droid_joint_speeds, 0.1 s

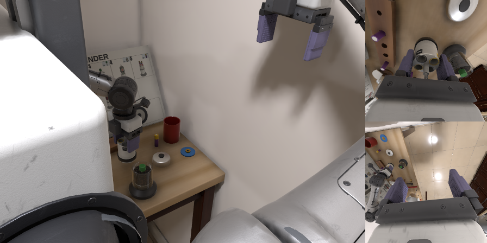R joints 98 6 -70 77 -87 112 -107, 526 39 508, 0 0 -100, 0 -100 0, 94. L joints 37 74 -66 111 66 -70 50, 383 420 100, 0 0 -100, 19 -98 0, 52. Torso joints 580. Base. Camera 29 -279 692, 53 65 -55, 79 -61 5

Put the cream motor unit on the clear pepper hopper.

[0.00, 0.00, 0.00, 0.00, 0.00, 0.00, 0.00, 0.00, 0.17, -0.04, 0.22, 0.56, 0.08, -0.55, 1.06, 0.55, -0.003, 0.000, 0.000, 0.00]
